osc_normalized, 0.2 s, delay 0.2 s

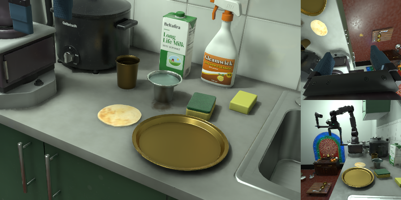R 304 -181 318, 0 0 -100, 0 -100 0, 94. Camera 806 -708 552, -40 78 -49, 87 49 6

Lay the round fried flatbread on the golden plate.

[0.018, 0.076, -0.100, 0.000, 0.001, 0.070, -0.21]
